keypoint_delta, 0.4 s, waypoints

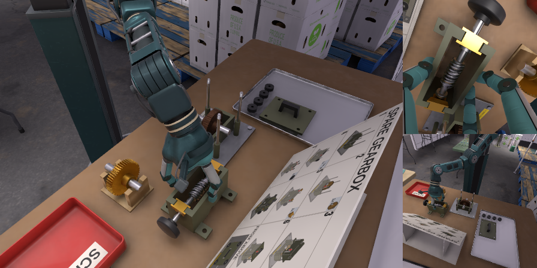R -28 485 351, -6 100 5, -81 -8 58, 50, tips 0 -66 154, 15 8 155, -14 8 157. Base. Camera 571, 1 70 71, 100 -1 0

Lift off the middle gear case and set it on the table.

R500506502489497507514501489t500539498i488493494m511493495 B500500500
